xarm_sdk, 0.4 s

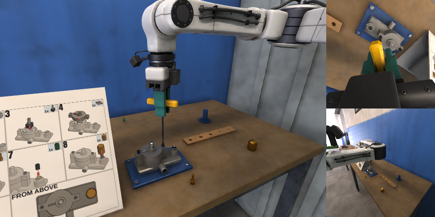R 754 236 192, 0 0 -100, -76 64 0, 20. Base. Camera 356 364 364, 88 -29 -37, -31 -95 -2
arm.set_servo_cartesian([754.2, 236.3, 192.3, 179.9, -0.2, -130.1])
arm.set_gripper_position(179)
base.move(0.0, 0.0, 0.0)

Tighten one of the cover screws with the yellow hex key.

arm.set_servo_cartesian([754.4, 236.4, 188.3, 180.0, -0.2, -130.1])
arm.set_gripper_position(1)
